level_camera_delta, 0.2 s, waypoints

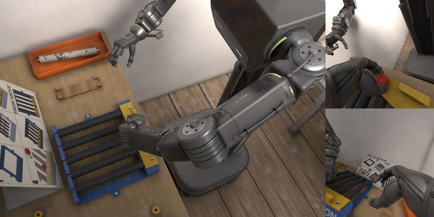R -87 924 686, -19 75 -64, -77 -51 -37, 50, tips 12 8 105, 20 70 106, 5 71 105, -9 33 56, -18 33 50. L -12 1026 469, -1 100 1, -12 1 -99, 26, tips 13 -19 104, 21 -57 105, 5 -57 104, -9 -36 47, -18 -35 43. Base. Camera 1905, 6 88 48, 100 -7 0

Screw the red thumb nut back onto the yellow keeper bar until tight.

R500500501500500500501t500500500i500500500r500500500l500501500 L501501499499569500485t502471490i498512496m500510496r500500500l501501501 B500500500
